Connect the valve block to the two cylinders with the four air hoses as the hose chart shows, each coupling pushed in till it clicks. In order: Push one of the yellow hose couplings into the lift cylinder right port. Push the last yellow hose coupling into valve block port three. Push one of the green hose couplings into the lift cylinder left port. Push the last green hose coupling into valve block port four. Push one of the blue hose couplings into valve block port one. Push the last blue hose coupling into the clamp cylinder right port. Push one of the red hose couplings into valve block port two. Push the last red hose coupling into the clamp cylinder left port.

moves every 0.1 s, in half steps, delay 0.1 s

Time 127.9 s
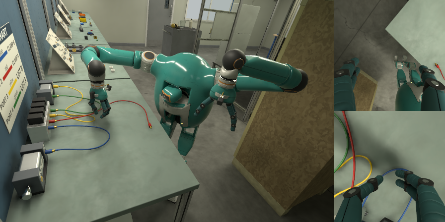C532 R435634443500600499593500463026t500478646i512521647m488521646e404581511 L559595396500600499410500544126t500575645i512426647m488426647e629553414

R604504519501450498500
R604504519503452499500
R608504520503452499500
R610506521500456500500
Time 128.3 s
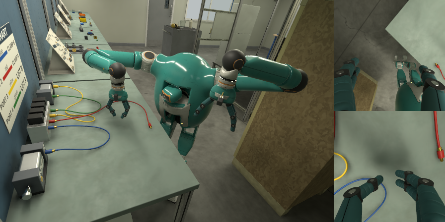C532 R457635447501600500600499499026t500478646i512521647m488521646e406584502 L559595396500600500410500544126t500575645i512426647m488426647e629553414

R608506520500462500500
R599506519501468498500
R577504515501476498500
R552504510501486498500
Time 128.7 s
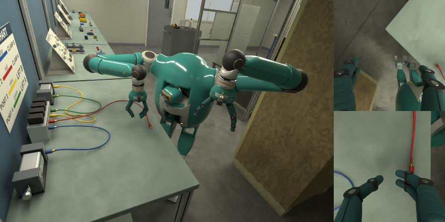C532 R477636451500600500597500526026t500478646i512521647m488521646e413587485 L559595396500600500410500544126t500575645i512426647m488426647e629553414

R526502505
hold
R500500500500500500500
hold
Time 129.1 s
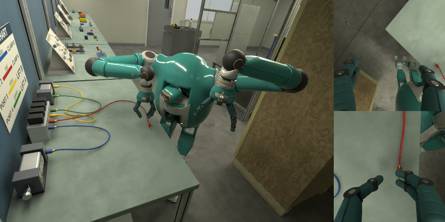C532 R487637453501600500594499535026t500478646i512521647m488521646e417588480 L559595396500600500410500544126t500575645i512426647m488426647e629553414

B500501500
B495505500
B487511500
R503498503 B482516500
B484514500
